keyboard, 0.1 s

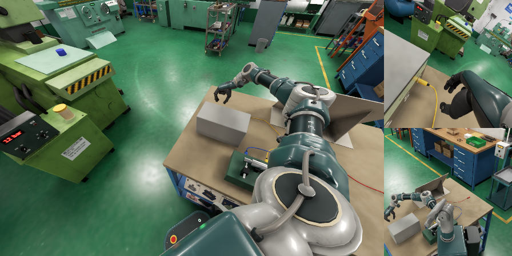R 177 519 613, -7 99 -11, -86 0 50, 31, tips 15 24 124, 23 70 125, 6 69 126, -10 40 66, -21 39 59. Base. Head -30 52. Camera 616, 0 79 61, 100 0 0

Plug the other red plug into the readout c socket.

> d5 s1
